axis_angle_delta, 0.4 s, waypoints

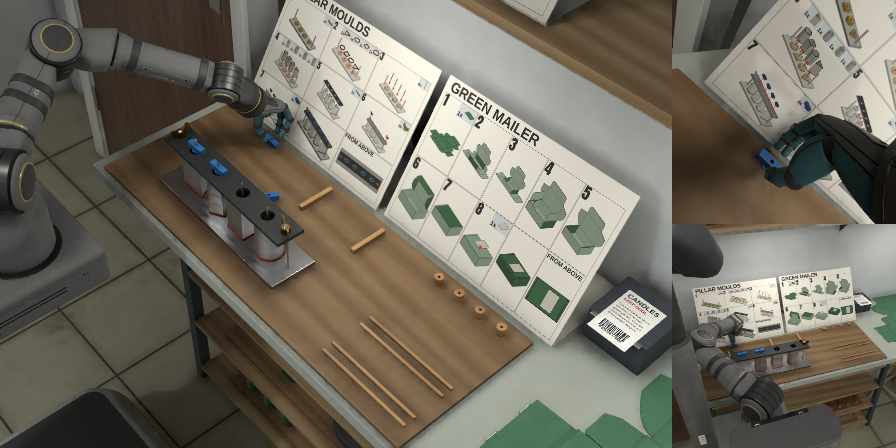R 625 10 38, 0 0 -100, 100 -6 0, 25, tips 13 20 104, 20 58 105, 5 58 105. Base. Camera -308 -1236 1349, 47 52 -71, 75 -66 1

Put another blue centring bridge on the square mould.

position: -0.1 0.0 -1.3; rotation: 0.28 -0.78 0.56 0.1; thumb: 0.0 -0.1 0.0
base: 0.0 0.0 0.0
